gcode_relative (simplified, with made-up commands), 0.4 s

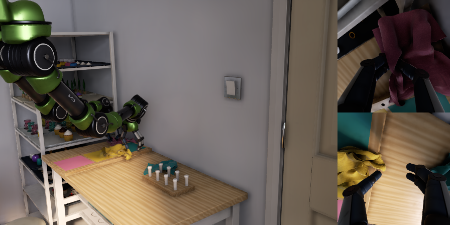R 620 107 858, 11 0 -99, 43 -90 5, 54, tips 0 -36 146, 12 35 147, -12 35 147. L 685 449 800, 0 18 -98, 82 -57 -10, 0, tips 0 7 145, 12 -4 146, -12 -4 146. Base. Camera -204 -1303 1383, 59 78 -21, 80 -60 -3

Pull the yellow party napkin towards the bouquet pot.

T1 G91 G1 X-3.9 Y6.4 Z-4.8 A-1.8 B-0.6 C15.4 S55.0
